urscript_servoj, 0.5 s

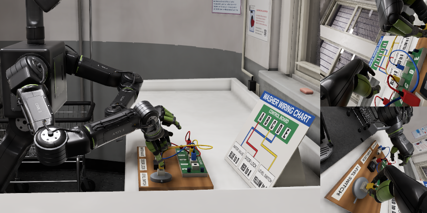R joints 35 52 -33 103 88 -71 -71, 472 -221 930, 34 3 -94, -7 100 1, 4, tips 15 33 124, 16 59 125, 7 45 63, -10 42 56, -22 42 51. L joints 71 7 -105 104 -18 -99 71, 517 -47 991, 78 28 -56, -62 43 -65, 17, tips 15 -24 124, 15 -70 125, 6 -43 74, -10 -40 66, -21 -39 60. Torso joints 457. Base. Camera 491 -1819 1478, -1 98 -22, 100 1 0
servoj([0.6145, 0.9092, -0.5807, 1.7976, 1.5280, -1.2341, -1.2396]) # right
rq_move(244) # right
set_thumb([0.015, 0.033, 0.124]) # right
set_index([0.016, 0.059, 0.125]) # right
set_middle([0.007, 0.045, 0.063]) # right
set_ring([-0.010, 0.042, 0.056]) # right
set_little([-0.022, 0.042, 0.051]) # right
servoj([1.2374, 0.1277, -1.8370, 1.8150, -0.3202, -1.7273, 1.2468]) # left
rq_move(209) # left
set_thumb([0.015, -0.024, 0.124]) # left
set_index([0.015, -0.070, 0.125]) # left
set_middle([0.006, -0.043, 0.074]) # left
set_ring([-0.010, -0.040, 0.066]) # left
set_little([-0.021, -0.039, 0.060]) # left
set_torso([0.457])
set_base([0.000, 0.000, 0.0000])

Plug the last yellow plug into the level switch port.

servoj([0.6027, 0.9023, -0.5865, 1.7778, 1.5233, -1.2253, -1.2602]) # right
rq_move(255) # right
set_thumb([0.019, 0.067, 0.108]) # right
set_index([0.023, 0.025, 0.107]) # right
set_ring([-0.010, 0.043, 0.056]) # right
servoj([1.2374, 0.1262, -1.8360, 1.8093, -0.3181, -1.7227, 1.2470]) # left
rq_move(210) # left
set_thumb([0.015, -0.024, 0.125]) # left
set_middle([0.006, -0.043, 0.075]) # left
set_little([-0.021, -0.039, 0.059]) # left
set_base([0.000, 0.000, 0.0001])
